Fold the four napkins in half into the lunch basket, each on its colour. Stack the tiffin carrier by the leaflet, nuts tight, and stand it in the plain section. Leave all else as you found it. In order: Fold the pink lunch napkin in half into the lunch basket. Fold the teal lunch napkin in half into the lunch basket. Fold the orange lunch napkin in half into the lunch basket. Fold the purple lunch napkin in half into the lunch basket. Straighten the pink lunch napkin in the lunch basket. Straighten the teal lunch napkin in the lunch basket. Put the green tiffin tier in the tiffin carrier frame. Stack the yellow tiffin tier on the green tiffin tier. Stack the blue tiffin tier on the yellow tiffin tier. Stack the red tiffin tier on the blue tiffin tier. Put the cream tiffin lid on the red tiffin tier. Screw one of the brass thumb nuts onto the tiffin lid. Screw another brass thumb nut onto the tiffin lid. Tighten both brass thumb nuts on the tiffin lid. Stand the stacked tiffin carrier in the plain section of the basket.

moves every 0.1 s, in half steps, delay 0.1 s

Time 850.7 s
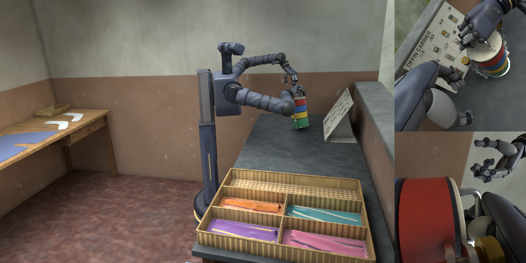C520 R679648803594533512500464593000t514568613i521540621m505536618r490543557l478541552e619639695 L664637844499600500444500583046t515484624i523423626m506423625r490460566l478461559e588601910

Rt504513491i496489494m499495497
Rt504516488i495487493m499494496r500500499l500500499
Rt505512491
Rt504505497i496490495m499499500r500501498
Rt503497503i498496498m500505504
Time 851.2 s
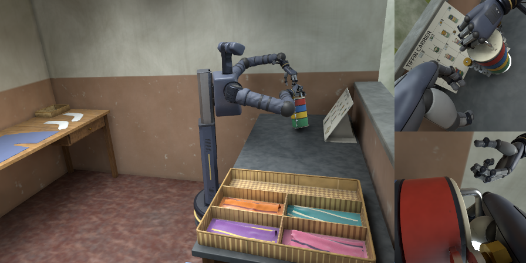C520 R679649803594533512501464593000t515574608i521539620m505532613r490542557l478541552e619639695 L664637844499600500444500583046t515484624i523423626m506423625r490460566l478461559e588601910

Rt503491507i500502501m500508506r499500500
Rt503487509i501505502m500510507r500499502l501500501
Rt504497502i499500500m499504503
Rt504504497i498494496m500500499
Rt504511492i496488494m499495497r500500499
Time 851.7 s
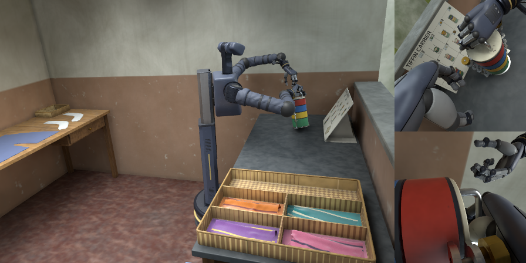C520 R680648803594533513500463593000t515565614i522544623m505539618r490542558l478541552e619639695 L664637844499600500444500583046t515484624i523423626m506423625r490460566l478461559e588601910

Rt504511492i496486492m499495497l500500499
Rt504507495i496489494m499497499r500501498
Rt503500500i497494497m500502502
Rt503493505i499500500m500507505
Rt503491507i500502501m500509506r499500501l501500501
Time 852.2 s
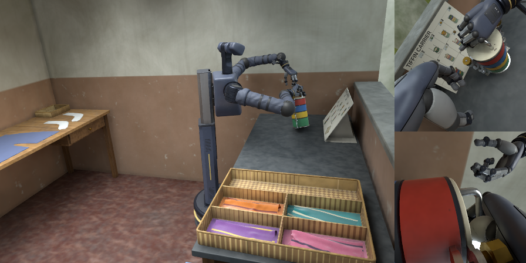C520 R680648803594533513500463593000t514573608i520537619m505531614r490543556l477541551e619639695 L664637844499600500444500583046t515484624i523423626m506423625r490460566l478461559e588601910

Rt505501500i499496498m498503502
Rt507509493i498492495m498498498l501500500
Rt505509493r500500499
Rt504506495i497490494m500498499
Rt504500500i498496497m500502502
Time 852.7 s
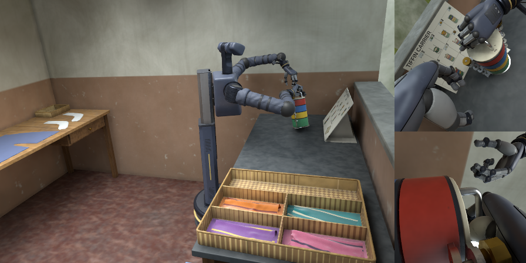C520 R680648803594533513500463593000t515573609i520538620m505534615r490543557l478541552e619639695 L665637844499600500444500583046t515484624i523423626m506423625r490460566l478461559e588601910

Rt503497503i500499500m500505504
Rt504498502m500503503
Rt503498502m500503502r500500501
Rt504499501m500503502
Rt506506496i499494496m499501500
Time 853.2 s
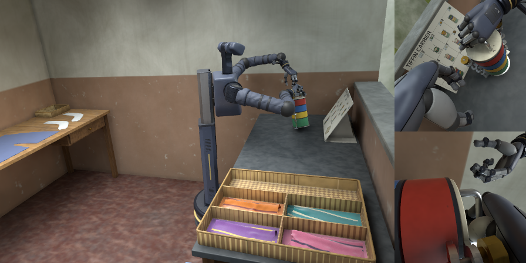C520 R680648803594532513500463593000t513570611i520538620m506534616r490542556l478541551e619639695 L665637844499600500444500583046t515484624i523423626m506423625r490460566l478461559e588601910

Rt506507495i499494496m499499500
Ri499496497r500501499
R498492493501500506500t506504497m499500500l500501500
R499496484503500510500t504497503i500502501m499504502
R500494480506500509500t504495504i501503502m499506503l501500500
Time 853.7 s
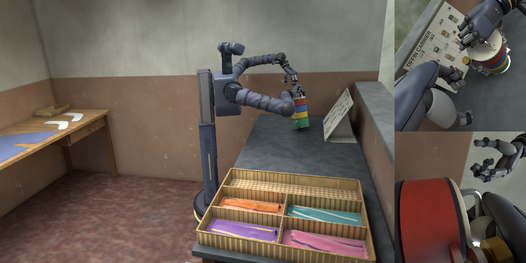C520 R680649802594533513501462593000t513573608i519534617m506532615r490543557l478541551e618640695 L664637844499600500444500583046t515484624i523423626m506423625r490460566l478461559e588601910

R500494480506500509500t503495505i501503502r500499501
R502496481506500509500t502493505i500502502m501507506l501499501
R500494483506500509500t502496502i498498499m501505504
R502496481506500509500t501496502m501504503r500500501
R502496481507500508500t502502498i496490494m500501500l501500501e496488485
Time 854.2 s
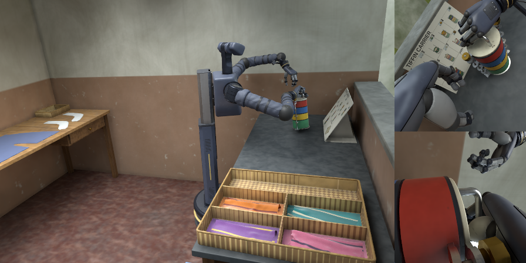C520 R681650798592535516502455589000t516567613i524546624m505537618r490542557l478541552e615644691 L664637844500600500444500583046t515484624i523423626m506423625r490460566l478461559e588601910

R502494481507500508500t503508495i495488494m500497499l501500500e495490486
R502496481507502508500t503510493i495487493m500496498r499500499e494494488
R500496483507502508500t503509494r499501498l500501499e494496488
R502494484507500508500t503505497l500501499e496496489
R500494490t504501500i498494497m499502502e499490492
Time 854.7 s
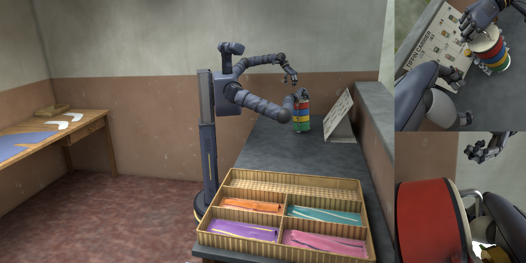C520 R683652793591537518504449586000t515572609i521539620m505533614r490542557l478541552e611647687 L664637844500600500444500583046t515484624i523423626m506423625r490460566l478461559e588600910

Rt504496503i500499499m499505504e504484495
Rt504493505i500501501m499508506
Rt506505496i497491495m499500500r500500501
Rt506503499i499498499m499503502l501499500
Rt506509494i498494496m499498499r501500500
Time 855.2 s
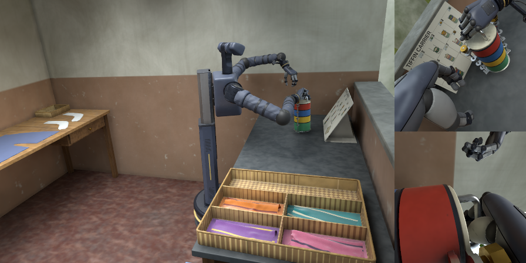C520 R684653791591537519503447585000t513568612i520536619m505534616r490543556l477542552e610649686 L664637844499600500444500583046t515484624i523423626m506423625r490460566l478461559e588601910

Rt504495504i501503501m500507504
Rt505506496i497494496m499500500r500500499l501500500
Ri497493496m500499499
Rl500501499
hold
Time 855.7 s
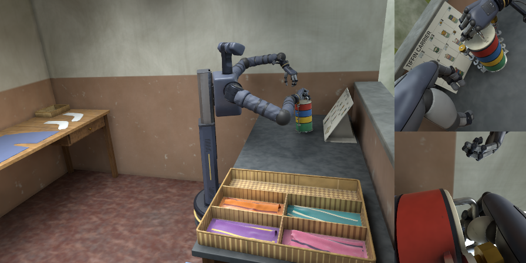C520 R684653791591537519504447585000t515571610i520536619m504533615r490543556l478541552e610649686 L664637844499600500444500583046t515484624i523423626m506423625r490460566l479461559e588601910

hold
hold
R495492496
R496496495501500506500
R498496493502500507500
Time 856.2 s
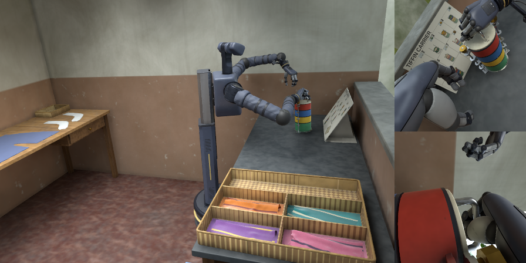C520 R684653791591537519504447585000t515571610i520536620m504533615r490543556l478542551e610649686 L664637844499600500444500583046t515484624i523423626m506423625r490460566l479461559e588601910

R498496493502500507500
R496496492
R496496492501500506500
R498494493502500507500
R496496495
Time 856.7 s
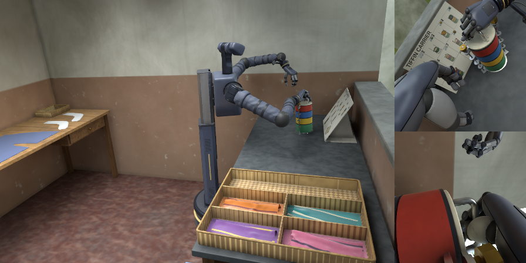C520 R685655789590538520504444583000t514571610i520536620m504533615r490543556l478542551e608651685 L664637844499600500444500583046t515484624i523423626m506423625r490460566l479461559e588601910

R495498494501500506500
R496498495501500506500
R495498496
R496498499499500504500
hold
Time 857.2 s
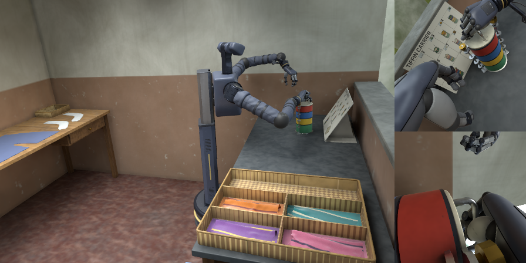C520 R685655788590538521505442581000t514571610i520536620m504533615r490543556l478542551e607653685 L664637844500600500444500583046t515484624i523423626m506423625r490460566l479461559e588601910

hold
R492496501t498490507i503508504m500509504
Rt494471514i504512505m501509502
Rt491460516i505514506
Rt491457514i505517506m500512507
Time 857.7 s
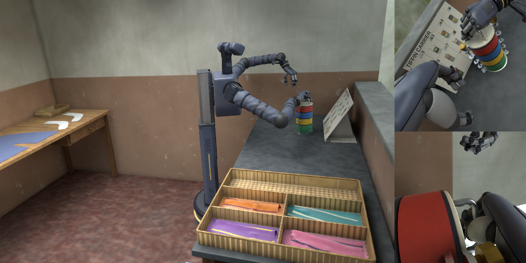C520 R685655788590539521506442581000t514566614i522543623m505536614r490543556l478542551e607653685 L664637844500600500444500583046t515484624i523423626m506423625r490460566l479461559e588601910

Rt487457511i505517505m501515511
Rt484463508i504517504
Rt485466508i500517503m500516510
Rt486470505i500518502m500516510
Rt494496499i498517501m500517508l501500500
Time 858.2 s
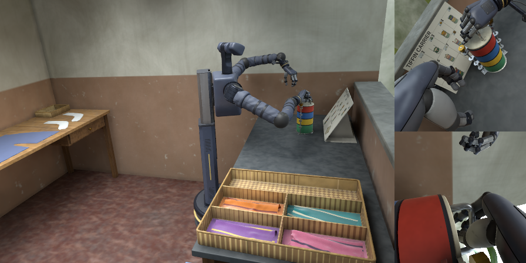C520 R685655788589539522506442581006t507534626i526562629m505547623r490543556l478542551e607652684 L664637844500600500444500583046t515484624i523423626m506423625r490460566l478461559e588601910

Rt505516496i497516501m500518507
R503502500t508528492i496516501m500518506
Rt509534487i499515499m500519504
Rt507531485i503515498m500519502
Rt505524487i505514498m499518501
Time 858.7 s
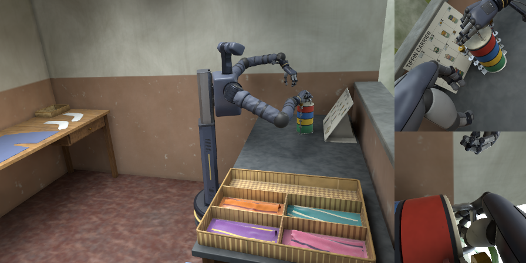C520 R685656788589540521506443582006t514556618i522581629m505574633r490543556l478542551e608652684 L664637844500600500444500583046t515484624i523423626m506423625r490460566l478461559e588601910

Rt500509495i504514498m499518500
Rt495491504i503513497m500516498
Rt490471511i502514496m500515497
Rt489468511i502514496m500514497
Rt490466507i502513496m500515496
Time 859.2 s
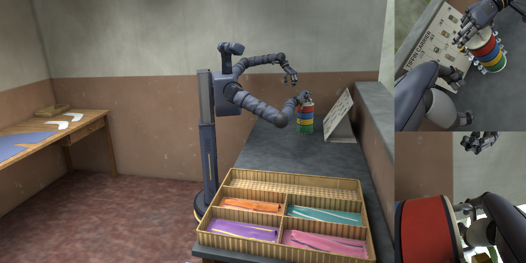C520 R685655788589539522506442581036t512548621i527597627m504601632r490543556l478542551e607652685 L664637844500600500444500583046t515484624i523423626m506423625r490460566l478461559e588601910

Rt495477503i502513495m500514495
Rt498483500i502514493m500512494
Rt500492499i502514493m500512494
Rt500500498i502513493m500513493
Rt501510498m500512494
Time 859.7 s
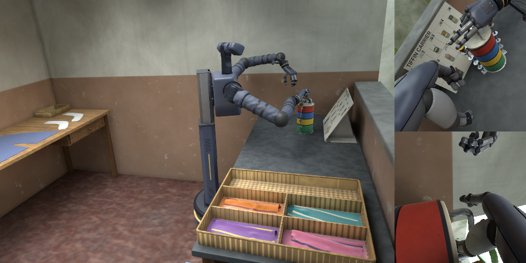C520 R684654789589540521506443582081t508524625i530617619m504622624r490543556l478542551e608651685 L664637844500600500444500583046t515484624i523423626m506423625r490460566l478461559e588601910

Rt502516497
Rt501514497i500502499
Rm500501499
Ri496502498
Rt500502499i496502499
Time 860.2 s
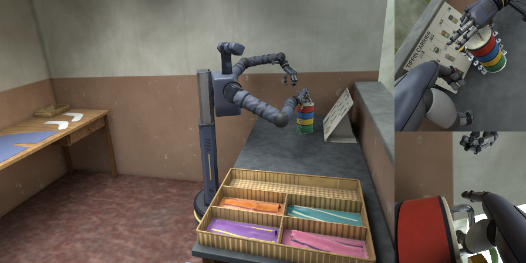C520 R685655788589540521506443582072t510541621i531624615m504632619r490543556l478542551e608651684 L664637844500600500444500583046t515484624i523423626m506423625r490460566l478461559e588601910

hold
hold
Ri499500500
hold
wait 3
R496500499496498502500
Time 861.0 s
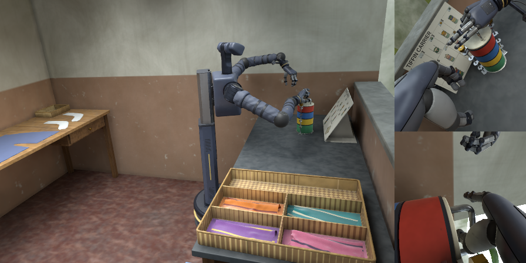C520 R684655788589540521506443582071t510542621i526625614m504632618r490543556l478542551e608651684 L664637844500600500444500583046t515484624i523423626m506423625r490460566l478461559e588601910

R492500497494496505500
R491500496492496507500i499501499
R491500496492496507500
R492498497492496507500i499502499
R492500497492494507500i499503498
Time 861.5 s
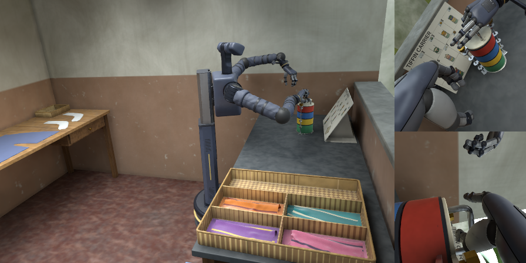C520 R682655787587545521506448585070t510542621i525623616m504632618r490543556l478542551e609645682 L664637844500600500444500583046t515484624i523423626m506423625r490460566l478461559e588601910

R492500497491494508500
R492500497491496508500
R492500494492494507500
R492500494492494504500
R492500491492494504500
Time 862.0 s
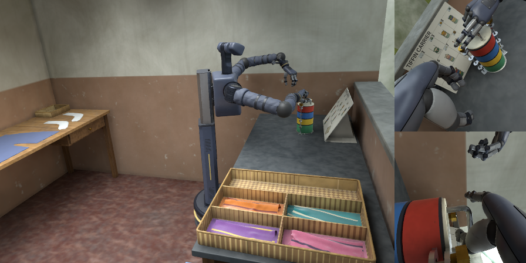C520 R680656786582552522505455589072t510542621i524626613m504632618r490543556l478542551e611635680 L664637844500600500444500583046t515484624i523423626m506423625r490460566l478461559e588601910

R492500491492492507500i499500500
R492498491492492507500
R493498492492494507500
R493500492492492507500
R493500492492492504500
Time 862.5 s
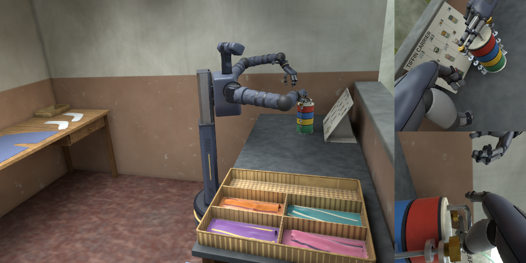C520 R678656784578558523501462592072t510542621i523626613m504632618r490543556l478542551e611625678 L664637844500600500444500583046t515484624i523423626m506423625r490460566l478461559e588601910

R494498491492496504500
R492496491494498505500
R492492491494498505500
R493494490492498504500
R493494490492498504500
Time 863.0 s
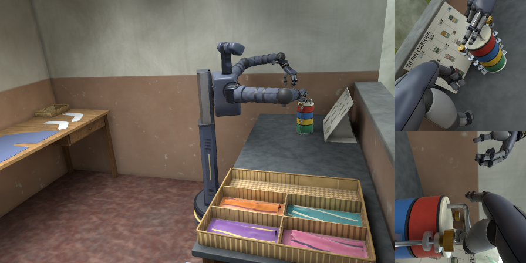C520 R676655782575563522499468595072t510542621i523626613m504632618r490543556l478542551e610615677 L664637844500600500444500583046t515484624i523423626m506423625r490460566l478461559e588601910

R493496492495498504500
R496496495498500503500
hold
hold
hold
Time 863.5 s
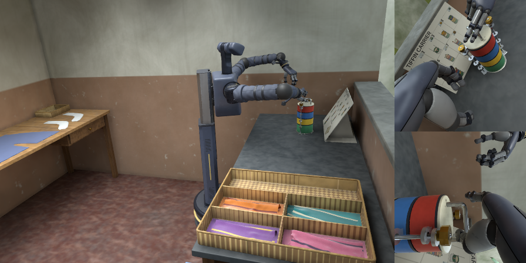C520 R675654780573565520499471596072t510542621i523626613m504632618r490543556l478542551e610608677 L664637844500600500444500583046t515484624i523423626m506423625r490460566l478461559e588601910

R496490499496500502500
R492482497493500502500
R491476496493502502500
R490478493494502505500
R490478493494502505500
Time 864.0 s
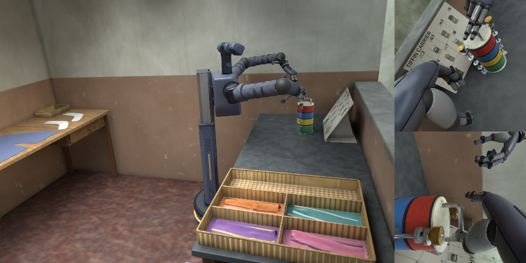C520 R673651779572567517500475597072t510542621i523626613m504632618r490543556l478542551e609601678 L664637844500600500444500583046t515484624i523423626m506423625r490460566l478461559e588601910

R494476495492502504500
R496474502491502506500
R501468508490504507500
R502466511488504509500
R502468511487504508500
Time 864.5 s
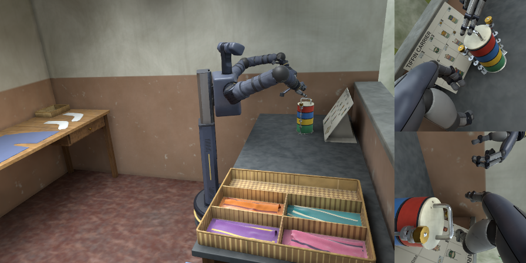C520 R673644779569572510504483598072t510542621i523626613m504632618r490543556l478542551e606585683 L664637844500600500444500583046t515484624i523423626m506423625r490460566l478461559e588601910

R501478508492504504500
hold
hold
hold
hold
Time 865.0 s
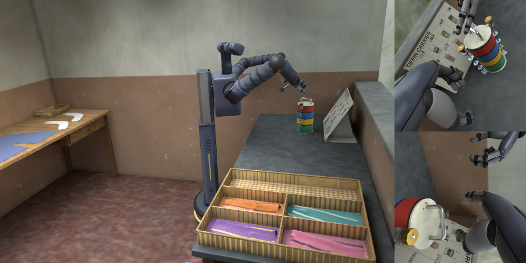C520 R673640780567574505506488599072t510542621i523626613m504632618r490543556l478542551e604572692 L664637844500600500444500583046t515484624i523423626m506423625r490460566l478461559e588601910

hold
hold
R497500500
hold
hold
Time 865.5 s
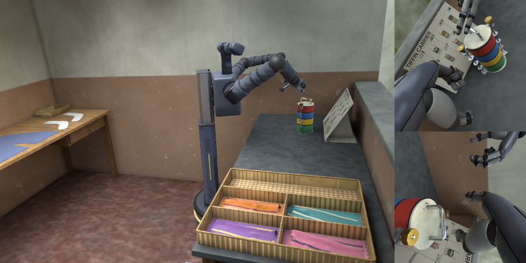C520 R672641780567574505506488599072t510542621i523626613m504632618r490543556l478542551e604572692 L664637844500600500444500583046t515484624i523423626m506423625r490460566l478461559e588601910

hold
R503496502501506508500t504478504i500485509m502475507r500497510l501497509
R505496504504512515500t505477504i500468512m502463507
R505496506506516519500
R504498508504516521500i500478504
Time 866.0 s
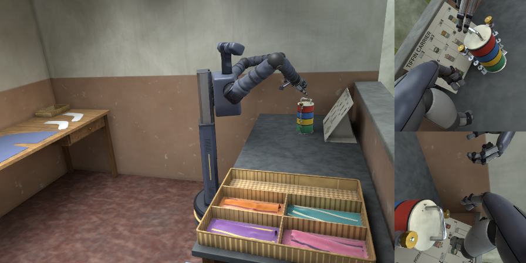C520 R673640781561579503513487598065t514524624i523604624m506603625r490540565l479539559e603568696 L664637844500600500444500583046t515484624i523423626m506423625r490460566l478461559e588601910

R505496506504514518500i500486500m500489500
R509494512504512511500i500488500m500488500e501488526
R507494508504512511500i500489500m500488500e535562444
R505498496502512517500i500489500m500488500e540580427
R506498489504514521500i500495500m500490500e527554460
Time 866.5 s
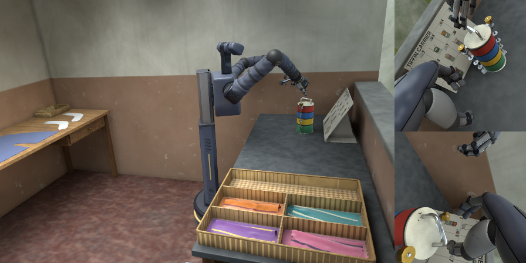C520 R674639783549587499527486595048t515519625i523581625m506583625r490540566l479539560e603565702 L664637844500600499444500583046t515484624i523423626m506423625r490460566l478461559e588600910

R504494501506514519500i500495500m500495500e516524492
R503494510504516518500t500502500i500498500e512512504
R504496511503516520500t501514497i500492499m500495498r500501498l500500498e512508511
R508498506506516519500t500504499i500498499m500497499r500501500l500500499
R509502502506516519500t499497500i500501500m500499500l500500501
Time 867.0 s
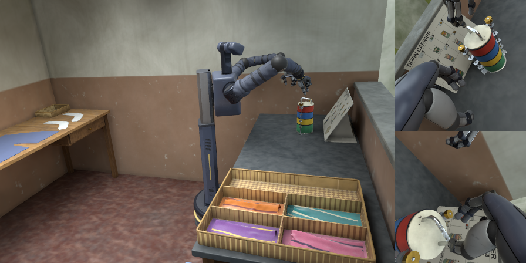C520 R675639784532595497543489590032t516526624i523572625m506574624r490540565l479539559e608573698 L664637844500600500444500583046t515484624i523423626m506423625r490460566l478461559e588600910

R506506502504516518500r500500501l500500501
R504508505504514518500
R505508506506514519500
R506508505504516521500t500499500
R506510502503516520500
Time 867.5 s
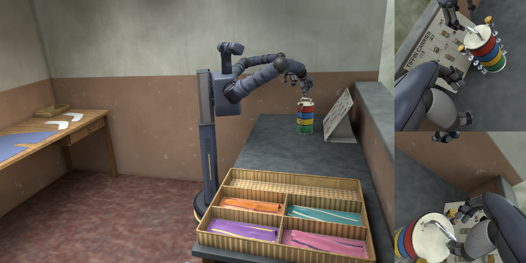C520 R676641785514599498557494582039t515520624i523574625m506574625r490541566l479539559e611576701 L664637844500600500444500583046t515484624i523423626m506423625r490460566l478461559e588600910

R503510502504516518500
R503506502505516516500
R503504502504508511500
hold
R501500498500500500500
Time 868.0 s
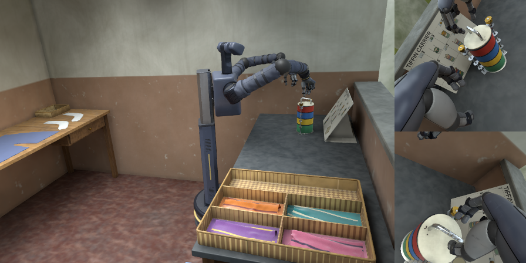C520 R676643785500600501566500575040t515520624i523574625m506574625r490541566l479539559e614579704 L664637844500600500444500583046t515484624i523423626m506423625r490460566l478461559e588600910

hold
R497502500
R496514499498504499500e495488506
R494528495497508500500
R495530496
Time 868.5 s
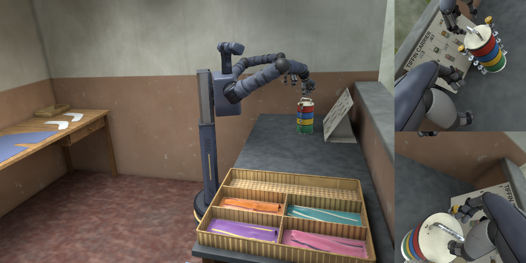C520 R676645785500600500568500574040t515520624i523574625m506574625r490541566l479539559e614578704 L664637844500600500444500583046t515484624i523423626m506423625r490460566l478461559e588600910

R498528499500504500500
R500528500
R499526502500500500500
hold
R499504502
